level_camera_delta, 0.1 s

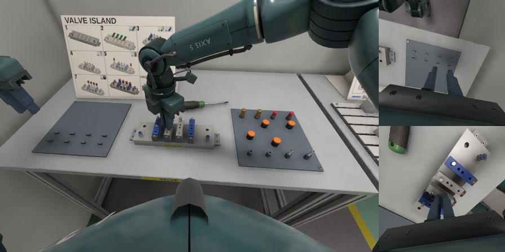R -66 364 335, 0 100 -1, 72 -1 -70, 8. L -410 272 307, 0 100 0, -100 0 7, 24. Base. Head 0 48. Camera 428, 0 74 67, 100 0 0

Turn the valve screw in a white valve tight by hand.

R500500501501554500492 L500500500 B500500500
